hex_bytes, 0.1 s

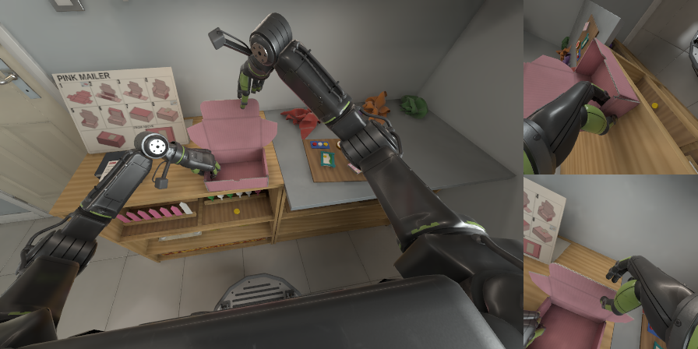R -59 286 518, -27 96 2, -10 -5 99, 37, tips 15 22 124, 24 74 125, 6 75 125, -10 41 65, -21 39 59. L -196 507 396, -7 96 26, -99 -3 -15, 4, tips 14 -39 122, 23 -57 125, 6 -58 124, -10 -43 56, -22 -42 51. Base. Head -8 52. Camera 541, 0 79 62, 100 0 0

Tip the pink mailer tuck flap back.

7FC803813800800800913800800800800800800800800800800800800800800800800800800800800800FFF800800800800800800800800800800800800800800800800800800800800
